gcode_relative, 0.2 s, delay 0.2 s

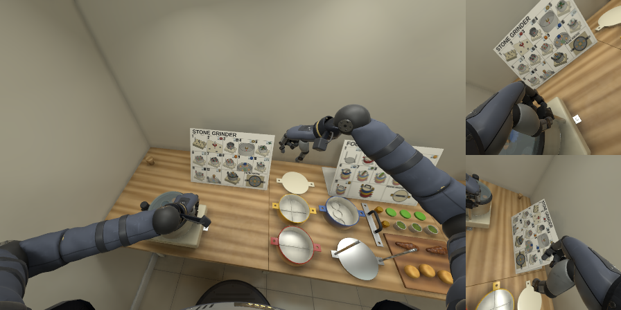R 530 -200 377, 0 0 -100, 70 71 0, 27, tips 14 18 124, 15 75 126, 6 44 74, -10 40 66, -22 39 60. L 407 149 173, 1 0 -100, -99 14 -1, 9, tips 15 -31 124, 17 -66 125, 7 -45 70, -10 -42 62, -22 -40 56. Base. Head 0 49. Camera 128 -1 830, 66 0 -75, 0 -100 0

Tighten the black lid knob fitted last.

T1 G91 G1 X0.0 Y0.0 Z0.0 A0.0 B0.0 C0.0 S27.1
T2 G91 G1 X0.0 Y0.0 Z0.0 A0.0 B0.0 C0.0 S0.0
T2 M100 (thumb) -1.1 -1.2 1.1
T2 M100 (index) 1.8 1.7 -0.3
